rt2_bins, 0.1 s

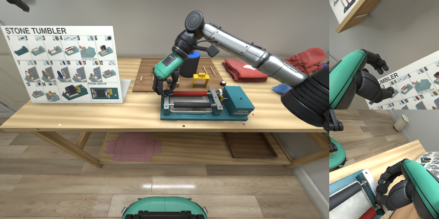R 530 -6 91, 2 0 -100, -48 88 0, 17, tips 15 28 124, 24 60 125, 6 61 125, -10 42 56, -22 42 51. L 574 336 353, 48 9 -87, -86 -15 -49, 38, tips 15 -20 125, 24 -73 125, 6 -73 125, -10 -40 66, -21 -39 59. Base. Head 0 34. Camera 201 0 374, 65 0 -76, 0 -100 0

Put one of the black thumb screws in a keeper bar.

0 128 128 126 128 128 128 248 128 128 128 128 128 128 128 128 128 128 128 128 128 128 128 128 128 128 128 128 128 154 128 128 128 128 128 128 128 128 128 128 128 128 128 128 128 128 128 128 128 128
